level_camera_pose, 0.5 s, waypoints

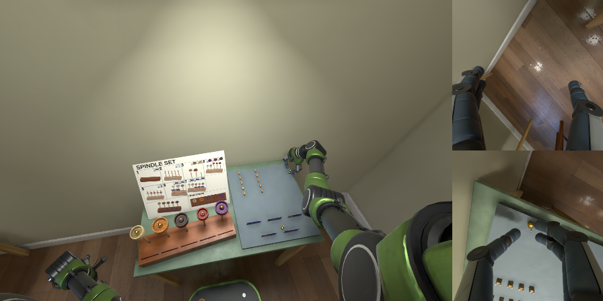R 373 858 609, 0 100 0, 62 0 -79, 21, tips 0 -20 145, 12 19 146, -12 19 147. L -595 975 122, -33 91 25, 67 42 -61, 126, tips 0 75 145, 12 -74 147, -12 -74 147. Base. Head -9 49. Camera 1716, 0 75 66, 100 0 0
R593714402500600500562500421021t500500500i500500500m500500500 L351744281467591525567542439126t500500500i500500500m500500500 B500500500 E500500

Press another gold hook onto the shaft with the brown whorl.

R593717402500600500562500421022
